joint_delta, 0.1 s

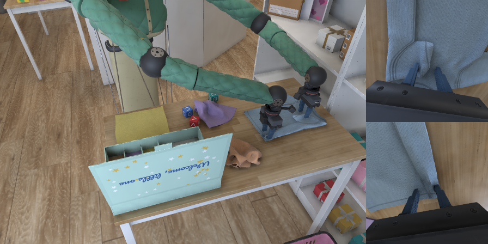R joints 69 -16 -98 45 -103 74 -17, 801 357 20, 0 -1 -100, 99 -15 0, 40. L joints 27 51 -29 82 55 -89 -88, 769 594 20, 0 0 -100, -99 15 0, 40. Torso joints 836. Base. Camera 1492 -335 962, -67 28 -68, 42 91 -4

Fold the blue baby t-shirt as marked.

R506504502511502505506500 L502503502507503493503500 B500500500
